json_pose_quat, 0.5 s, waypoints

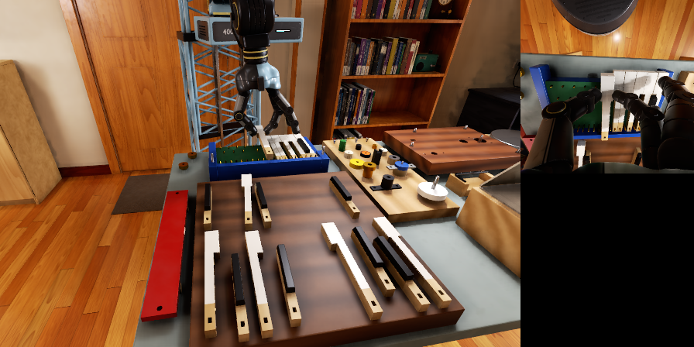R 471 -75 54, 0 8 -100, 26 96 8, 17, tips 0 -22 175, 30 94 176, 0 18 178, -30 95 176. Camera 1136 -387 337, -78 37 -51, 42 91 1
{"arm": {"position": [0.471, -0.075, 0.054], "rotation": [0.005, -0.131, -0.991, -0.040], "gripper": 0.017, "thumb": [0.000, -0.022, 0.175], "index": [0.030, 0.094, 0.176], "middle": [0.000, 0.018, 0.178], "ring": [-0.030, 0.095, 0.176]}}

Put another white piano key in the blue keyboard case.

{"arm": {"position": [0.472, -0.074, 0.037], "gripper": 0.002, "thumb": [0.000, -0.009, 0.171], "middle": [0.000, -0.001, 0.170]}}
